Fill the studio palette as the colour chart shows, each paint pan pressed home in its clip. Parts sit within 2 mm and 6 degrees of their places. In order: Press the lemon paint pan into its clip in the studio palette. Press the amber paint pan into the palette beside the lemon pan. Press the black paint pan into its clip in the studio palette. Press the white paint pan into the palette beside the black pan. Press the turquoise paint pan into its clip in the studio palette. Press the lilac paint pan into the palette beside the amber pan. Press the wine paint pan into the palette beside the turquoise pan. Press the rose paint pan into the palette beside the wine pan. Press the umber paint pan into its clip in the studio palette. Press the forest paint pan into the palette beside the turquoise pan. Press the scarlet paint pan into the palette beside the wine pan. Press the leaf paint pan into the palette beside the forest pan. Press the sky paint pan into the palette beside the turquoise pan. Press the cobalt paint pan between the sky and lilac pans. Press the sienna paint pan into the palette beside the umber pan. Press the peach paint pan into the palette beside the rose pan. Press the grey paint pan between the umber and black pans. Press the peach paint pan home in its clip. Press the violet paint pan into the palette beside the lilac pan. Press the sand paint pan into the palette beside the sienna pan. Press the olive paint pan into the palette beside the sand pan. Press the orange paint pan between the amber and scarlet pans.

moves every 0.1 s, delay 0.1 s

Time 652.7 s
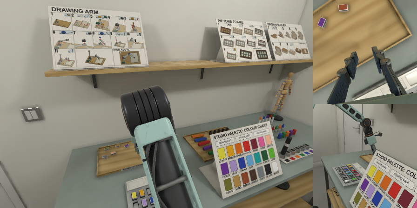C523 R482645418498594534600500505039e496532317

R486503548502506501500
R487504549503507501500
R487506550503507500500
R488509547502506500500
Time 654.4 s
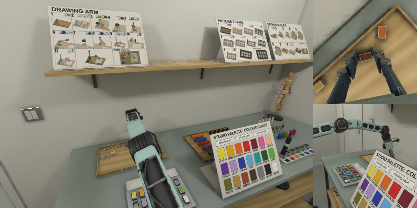C523 R471660456503593537599501489039e490581346

hold
R500500500
R499500499500500500489
hold
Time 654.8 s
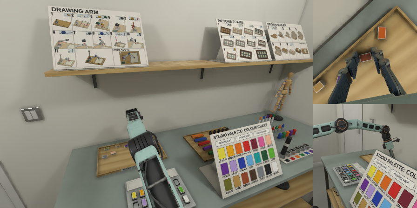C523 R471660457503593537599501489035e490581346

hold
hold
hold
R500500500500500500490
hold
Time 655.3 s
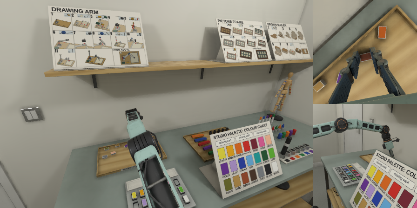C523 R471659456503593537599501489029e490581346

hold
R501494500
R502487497500501500500
R505479485500504500500
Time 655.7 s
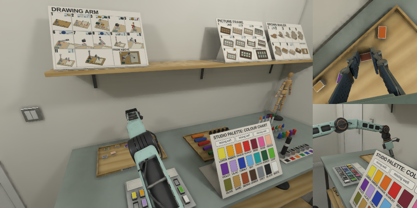C523 R471659456503593537599501489029e490581346

R508476471500507500500
R510479460500510499500
R512486454499514499500
R513491452499515499500
